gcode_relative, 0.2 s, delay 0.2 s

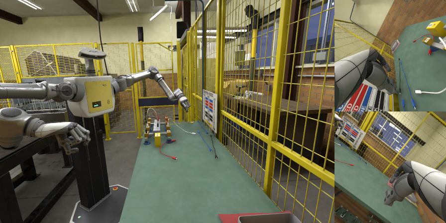R 579 -473 1110, 37 31 -88, 67 56 48, 12, tips 16 30 122, 18 71 124, 7 47 80, -11 43 71. L 600 476 1043, 50 -12 -86, -45 81 -38, 13, tips 16 -30 122, 18 -71 123, 7 -47 81, -10 -44 71. Base. Camera 1154 -817 1369, -49 84 -22, 87 49 -4

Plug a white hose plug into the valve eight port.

T1 G91 G1 X0.0 Y0.0 Z0.0 A0.0 B0.0 C0.0 S12.2
T2 G91 G1 X8.8 Y-1.2 Z-23.1 A5.3 B-4.6 C-4.0 S13.0
